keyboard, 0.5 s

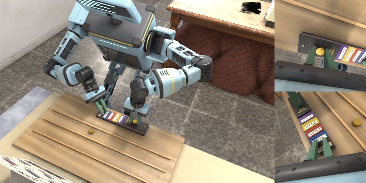R -94 933 874, 50 73 -46, -68 1 -73, 16. L 67 913 801, -1 100 0, -93 0 36, 24. Camera 1723, 6 67 74, 100 -8 0

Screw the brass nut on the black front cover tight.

L> f1 s1 e57 x24
